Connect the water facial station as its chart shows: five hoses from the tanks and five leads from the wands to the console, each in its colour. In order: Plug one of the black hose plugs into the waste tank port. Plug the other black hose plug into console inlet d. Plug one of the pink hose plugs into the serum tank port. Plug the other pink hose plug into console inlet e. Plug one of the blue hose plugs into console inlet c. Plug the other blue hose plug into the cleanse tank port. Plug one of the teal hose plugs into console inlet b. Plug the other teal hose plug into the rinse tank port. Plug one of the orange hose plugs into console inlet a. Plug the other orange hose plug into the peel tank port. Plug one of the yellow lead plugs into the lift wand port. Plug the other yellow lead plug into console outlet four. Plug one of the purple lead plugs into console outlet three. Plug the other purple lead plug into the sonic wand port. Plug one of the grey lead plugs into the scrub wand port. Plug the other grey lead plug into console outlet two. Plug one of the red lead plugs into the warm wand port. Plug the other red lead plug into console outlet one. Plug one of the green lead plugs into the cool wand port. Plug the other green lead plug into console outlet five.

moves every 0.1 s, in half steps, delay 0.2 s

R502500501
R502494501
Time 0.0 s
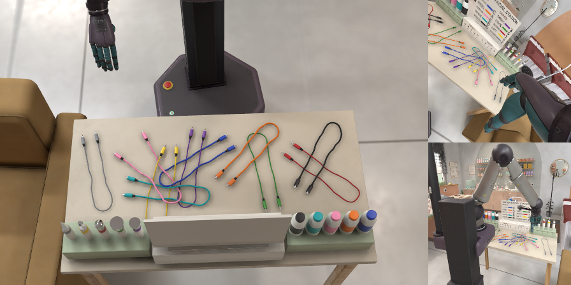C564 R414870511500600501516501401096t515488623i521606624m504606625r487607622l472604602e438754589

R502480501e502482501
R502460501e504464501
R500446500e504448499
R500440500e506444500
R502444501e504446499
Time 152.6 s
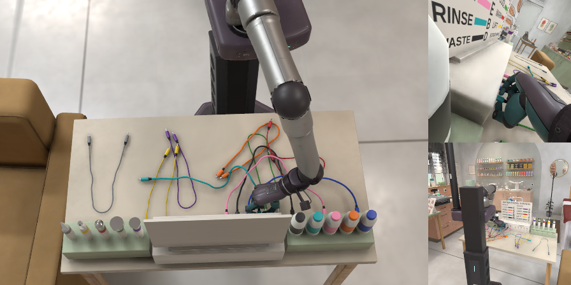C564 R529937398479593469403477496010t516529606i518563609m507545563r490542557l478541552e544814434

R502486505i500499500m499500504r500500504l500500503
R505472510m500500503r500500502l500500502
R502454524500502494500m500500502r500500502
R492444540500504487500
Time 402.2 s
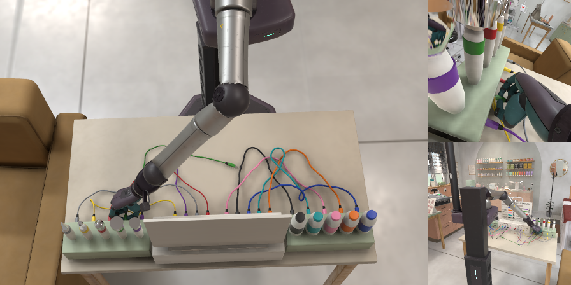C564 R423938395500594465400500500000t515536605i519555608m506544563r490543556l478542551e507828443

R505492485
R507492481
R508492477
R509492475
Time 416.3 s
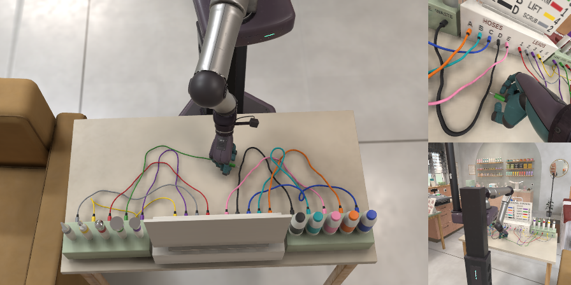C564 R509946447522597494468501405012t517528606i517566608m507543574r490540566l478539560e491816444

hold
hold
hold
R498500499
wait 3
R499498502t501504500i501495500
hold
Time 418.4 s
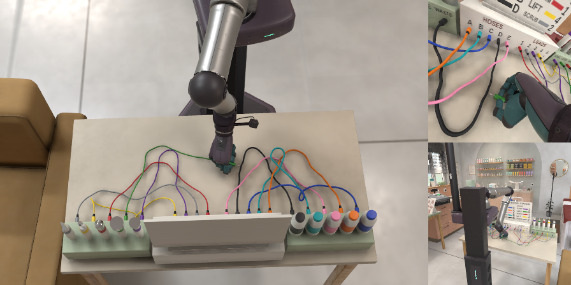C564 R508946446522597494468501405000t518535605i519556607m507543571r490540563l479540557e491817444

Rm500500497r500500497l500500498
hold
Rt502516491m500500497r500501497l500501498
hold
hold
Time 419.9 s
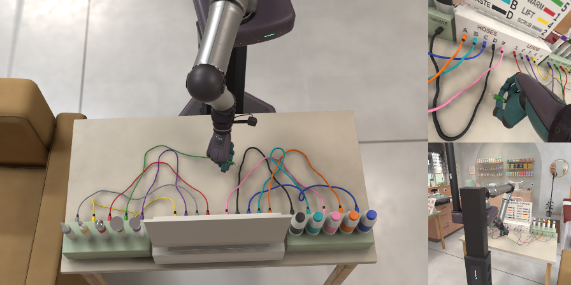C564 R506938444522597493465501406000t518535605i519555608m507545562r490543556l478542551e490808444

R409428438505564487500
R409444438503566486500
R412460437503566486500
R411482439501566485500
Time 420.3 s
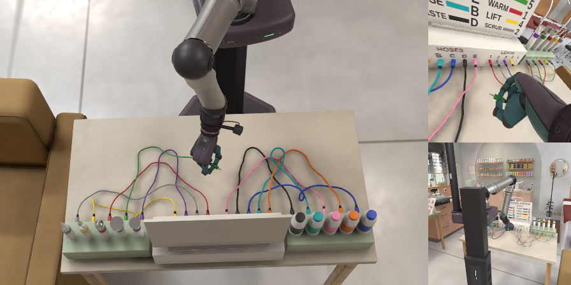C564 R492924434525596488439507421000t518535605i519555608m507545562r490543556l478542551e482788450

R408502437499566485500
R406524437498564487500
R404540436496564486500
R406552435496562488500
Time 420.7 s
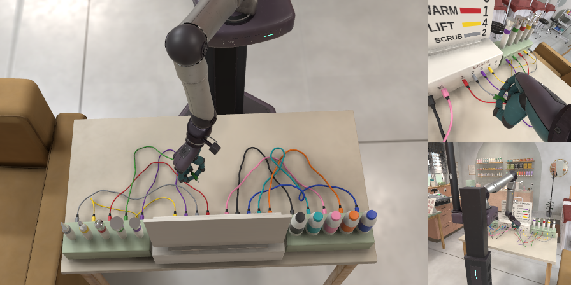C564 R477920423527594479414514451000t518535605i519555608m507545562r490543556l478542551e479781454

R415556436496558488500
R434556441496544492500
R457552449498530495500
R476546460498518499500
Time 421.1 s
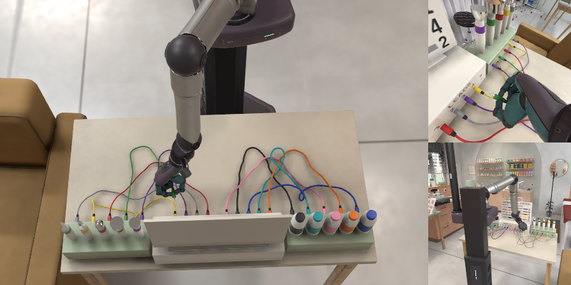C564 R460928411525591467403521485000t518535605i519555608m507545562r490543556l478542551e479790450

R490538469
R498524482
hold
hold
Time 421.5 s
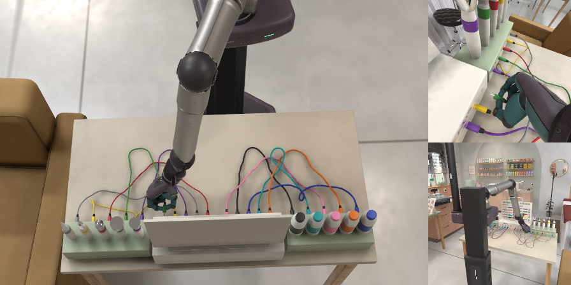C564 R454937402522590463403523499000t518535605i519555608m507545562r490543556l478542551e486801446

R499500502
hold
hold
R499500502509496499500
R498500499515494499500
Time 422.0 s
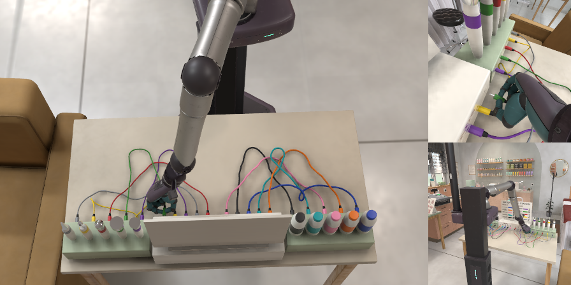C564 R454938401521590463403523499000t518535605i519555608m507545562r490543556l478542551e487803445

R499498496515492499500
R501492490511494500500
R501492490506496500500
R501492490
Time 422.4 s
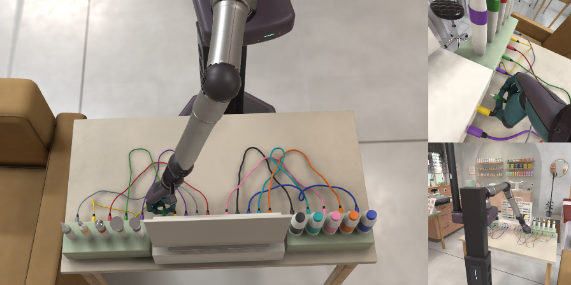C564 R454939401523593470403524498000t518535606i519555608m507545562r490543556l478542551e500806443

R500496489501500503500
R499498491
R501498492
R501496492
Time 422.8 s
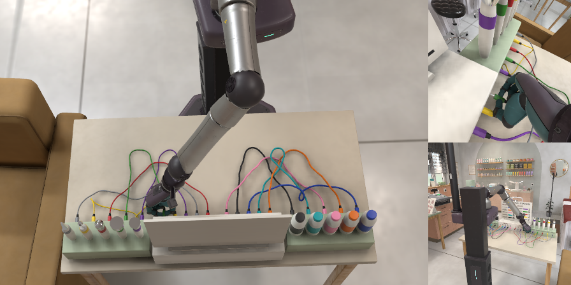C564 R454938399523593473403523497000t518535606i519555608m507545562r490543556l478542551e515813442

hold
hold
hold
hold
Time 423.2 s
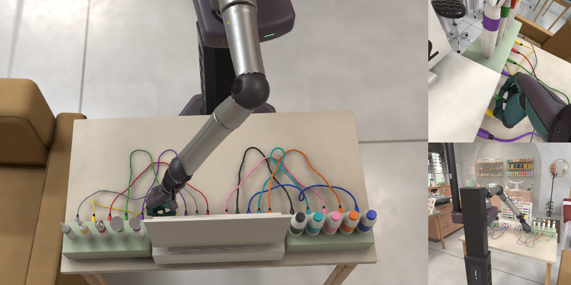C564 R454938398523594473403523497000t517535606i519555608m507545562r490543556l478542551e519816443

R499498496
R501498492
R500498489
R500496489
R503496486
R503496484
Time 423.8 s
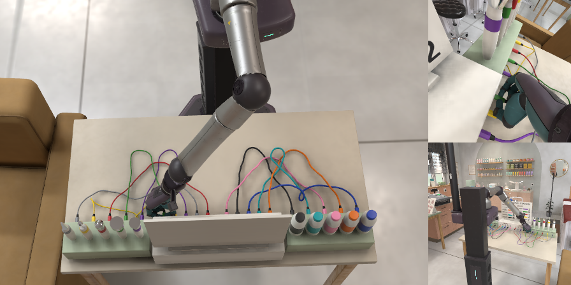C564 R454938397523594473403523498000t517535605i519555608m507545562r490543556l478542551e520817443

R504498482
R503496480
R503496480
R504496478
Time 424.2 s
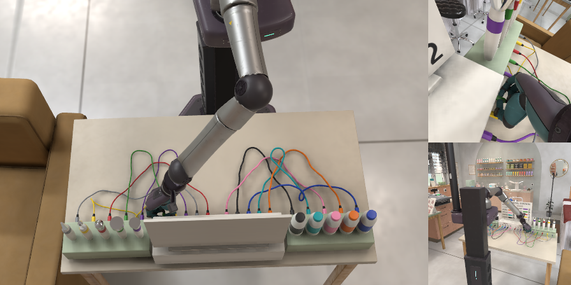C564 R454938396523594473403523498000t516535605i519555608m507545562r490543556l478542551e521819443

hold
hold
R503498491
R501498496
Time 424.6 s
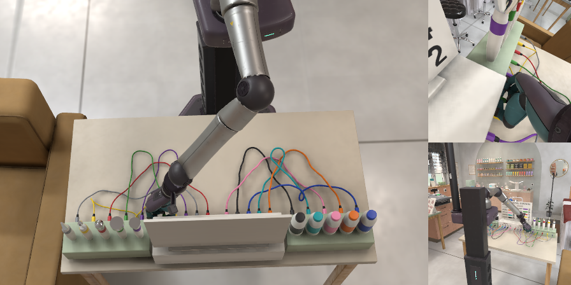C564 R454938395523594473403523498000t515535605i519555608m507545562r490543556l478542551e522820443

R501498503
R502498507
R502498507
hold
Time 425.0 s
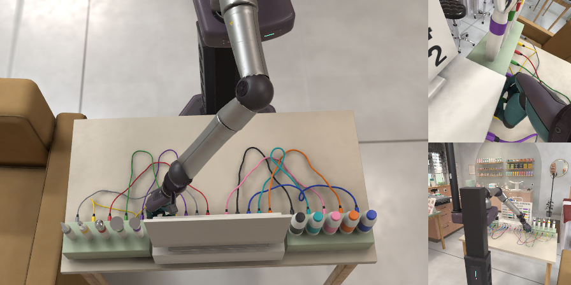C564 R454938395523593473403523498000t516535605i519555608m507545562r490543556l478542551e522819443

hold
hold
Rt503512494i503488492
Rt501504498i501495498
Rt500499500i500501500
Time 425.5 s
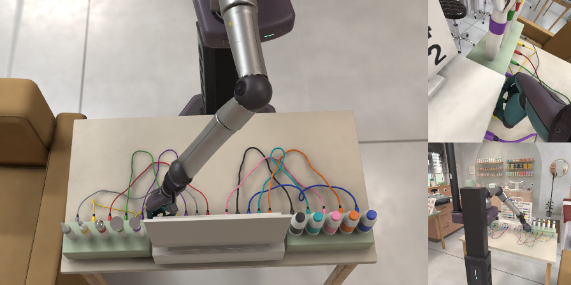C564 R454937395523593473403523497000t517535606i519555608m507545562r490543556l478542551e521818443

Rt500497500i500503500
Rt500495500i500504499
R499500504t499491501i498510499m500499505r500498504l500498504
Rt500494501i499510500m500498507r500499503l500499503
Ri499505500m500499508r500498506l501498506
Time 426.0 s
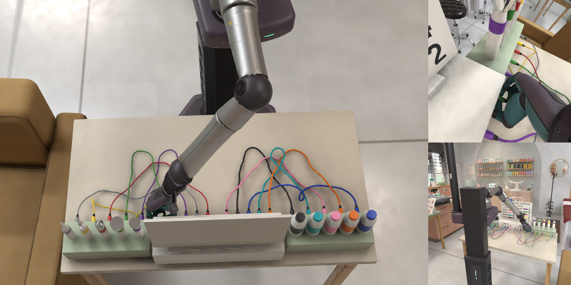C564 R455938396523593473403523497007t517531606i518560608m507545563r490543556l478542551e521818443

R499498502m499500506r500499504l501500503
R498484506i500499500m499500504r500500504l500500503
R494468511m500500503r500500502l500500502
R493450527498500506500t500501500r500500502
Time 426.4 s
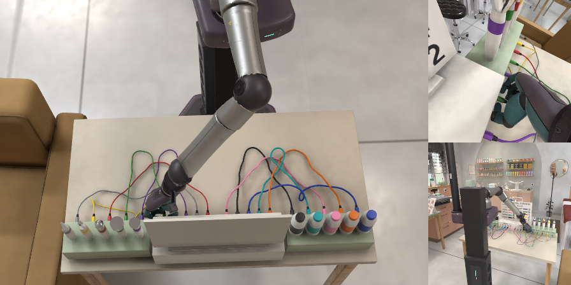C564 R454937396523593473403523497014t517527606i517567608m506544572r490541562l478540557e521818443

R495444549500500513500r500500502l501500501
R496438571500500517500r500500502l501500501e430376507
R502438585500500517500
R501434592500500517500r500499501l500499501
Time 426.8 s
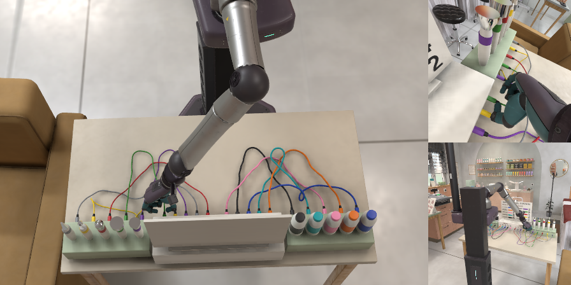C564 R453929401519594472402519497013t518527606i517567608m506543574r490541565l478540559e518808442

R502432596498498516500
R503432599499498515500
R501436600499498515500
R499446587500500511500
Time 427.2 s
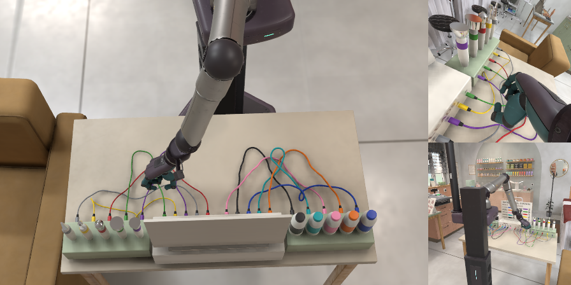C564 R452918417508596472400508497013t518527606i517567608m506543574r490540566l478539560e502786446

R498460565499500508500
R500476540
hold
hold
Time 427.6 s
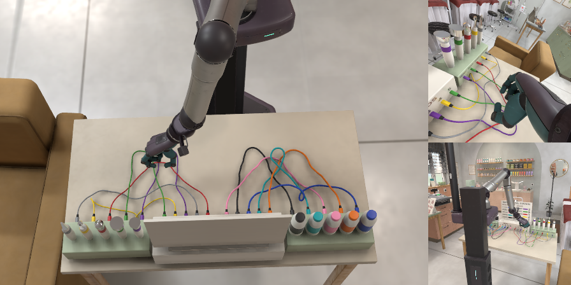C564 R452910430503596472400502497013t518527606i517567608m506543574r490540566l478539560e497775451

R499498504
hold
hold
hold
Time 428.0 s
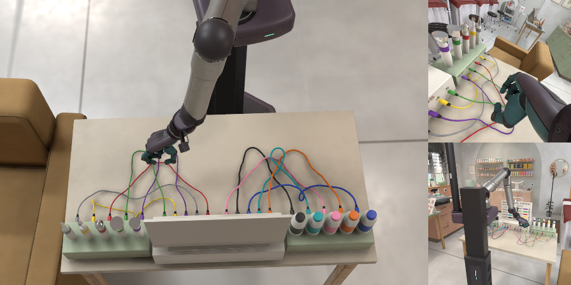C564 R452909431502596472400501497013t518527606i517567608m506543574r490540566l478539560e496774452

hold
hold
hold
hold
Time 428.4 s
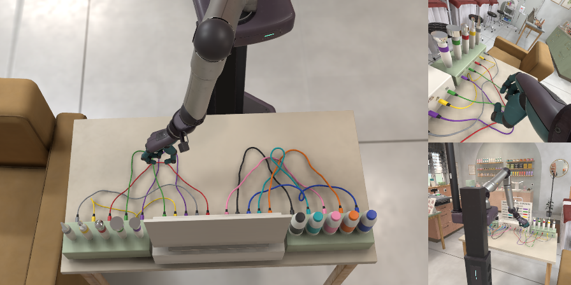C564 R452909432502596472400501497013t518527606i517567608m506543574r490540566l478539560e496774452

hold
hold
hold
hold
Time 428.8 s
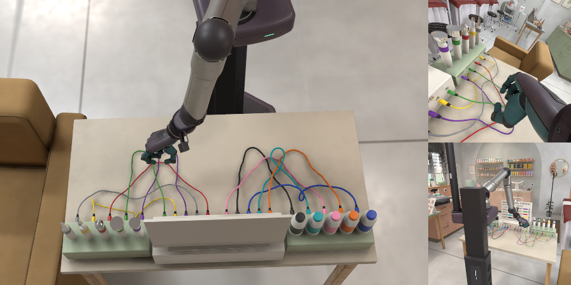C564 R452909432502596472400501497013t518527606i517567608m506543574r490540566l478539560e496774452

done
